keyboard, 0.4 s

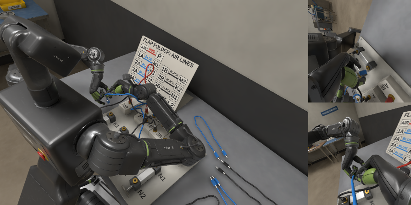R -184 649 683, -81 57 -13, -16 0 99, 0, tips 14 40 125, 17 50 125, 6 45 63, -10 43 56, -22 42 51. L -202 709 707, 62 74 -25, 65 -30 70, 18, tips 15 -24 124, 15 -70 125, 6 -43 74, -10 -41 66, -21 -39 60. Base. Camera 826, 4 71 70, 100 -6 0

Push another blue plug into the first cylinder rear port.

L> d3 f3 s1 x8 thumb 1 -6 -1 index 1 8 -1 middle 0 0 -2 ring 0 0 -1 little -1 0 -2
